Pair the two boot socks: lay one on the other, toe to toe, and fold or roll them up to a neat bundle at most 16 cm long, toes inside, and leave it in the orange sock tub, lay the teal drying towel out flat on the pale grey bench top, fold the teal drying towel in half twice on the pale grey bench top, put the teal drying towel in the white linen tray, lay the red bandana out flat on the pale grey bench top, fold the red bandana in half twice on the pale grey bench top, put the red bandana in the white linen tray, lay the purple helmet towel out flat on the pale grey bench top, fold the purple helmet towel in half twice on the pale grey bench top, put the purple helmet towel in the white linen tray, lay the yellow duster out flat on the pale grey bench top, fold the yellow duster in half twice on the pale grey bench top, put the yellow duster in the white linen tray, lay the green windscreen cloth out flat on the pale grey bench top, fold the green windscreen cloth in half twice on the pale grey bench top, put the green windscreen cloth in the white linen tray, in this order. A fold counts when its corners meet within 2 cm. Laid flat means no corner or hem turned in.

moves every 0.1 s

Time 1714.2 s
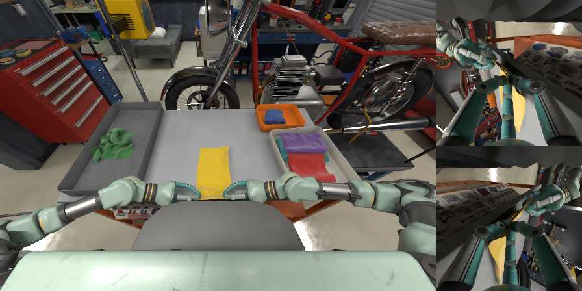C552 R507643298412547505460422548001t500492648i504506647m493507648e622593275 L476642298588547508462579451000t500508648i505494648m496494648e367600255 E500552

R500485509480504506500 L500485509480496493500
R500485509480505506500 L500484510480495493500
R500485510480505506500 L500484510481494493500
R500485512480506506500 L500484511481495493500
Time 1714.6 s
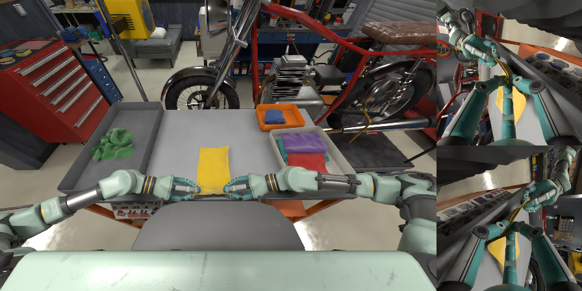C552 R507638302409541499469434568001t500492648i504506647m493507648e622590279 L476637302591541502472567431000t500508648i505494648m496494648e368599258 E500552

R499485512480506506500 L500485513481495493500
R500485513480506506500 L500485514480495493500
R500486513480505507500 L501487515480494493500
R500487514480506507500 L501488515481494494500
